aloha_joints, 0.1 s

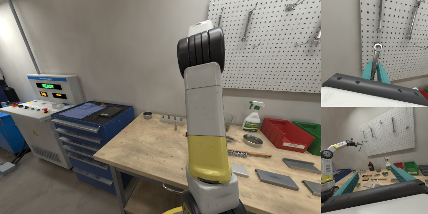R joints -67 -38 -82 102 41 78 86, 455 -269 439, 34 94 -7, 94 -34 -2, 110. L joints 75 10 35 63 16 28 141, 580 671 618, 84 50 -20, 47 -87 -17, 19. Camera -95 83 540, 42 83 -37, 89 -45 0
[1.312, 0.172, 0.616, 1.092, 0.284, 0.489, 2.464, 0.17, -1.167, -0.655, -1.431, 1.779, 0.713, 1.369, 1.497, 1.00]

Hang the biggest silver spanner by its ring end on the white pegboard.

[1.234, 0.213, 0.578, 1.016, 0.192, 0.503, 2.538, 0.00, -1.167, -0.655, -1.431, 1.779, 0.713, 1.370, 1.497, 1.00]
